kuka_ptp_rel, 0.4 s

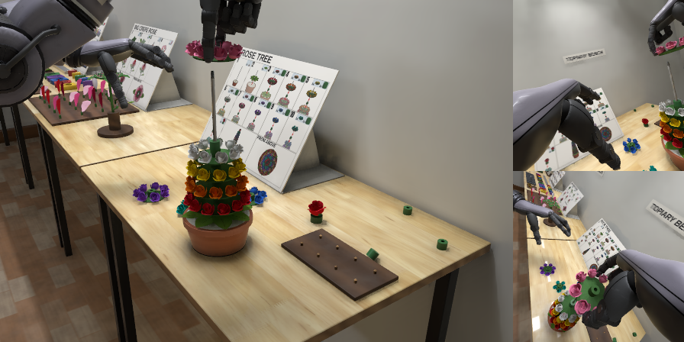R joints 19 -6 116 25 -109 -27, 489 -151 358, -9 9 -99, 72 70 0, 46, tips 15 6 124, 24 88 125, 5 45 63, -12 43 56, -28 40 51. L joints -15 -7 117 43 -41 -30, 462 115 257, 45 -49 -75, -82 11 -56, 96, tips 15 12 123, 26 -105 124, 5 -106 125, -16 -106 122, -40 -102 103. Torso joints 587. Base. Camera 142 -806 468, 49 78 -39, 84 -54 0

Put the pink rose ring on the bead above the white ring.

R: PTP_REL {A1 -0.03, A2 0.41, A3 0.12, A4 0.34, A5 -0.06, A6 0.15}
R: GRIP(30.6)
L: PTP_REL {A1 -0.05, A2 -0.46, A3 -0.05, A4 -0.09, A5 -0.08, A6 -0.29}
SET_base({forward 5.4, left 22.9, turn_left 0.00})
